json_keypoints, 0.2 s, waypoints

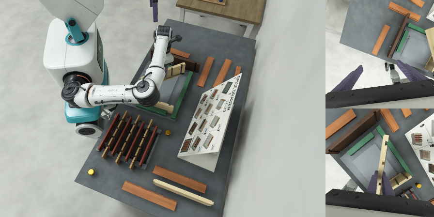R 443 -54 166, 0 0 -100, 26 -97 0, 14. L 441 289 293, 0 0 -100, 0 -100 0, 128. Base. Camera 326 -767 1021, 8 50 -86, 99 -15 0
{"right": {"points": [443.2, -53.5, 285.9, 438.3, -37.0, 165.9, 447.2, -70.1, 165.9]}, "left": {"points": [441.2, 289.3, 413.4, 441.4, 215.4, 293.4, 441.2, 363.4, 293.5]}, "base": [0.0, 0.0, 0.000]}

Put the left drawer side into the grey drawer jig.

{"right": {"points": [462.3, -4.8, 285.7, 463.1, 5.9, 165.8, 462.3, -14.3, 165.7]}, "left": {"points": [441.1, 289.6, 413.5, 441.3, 215.5, 293.6, 441.0, 363.5, 293.5]}, "base": [0.4, -0.1, -0.001]}
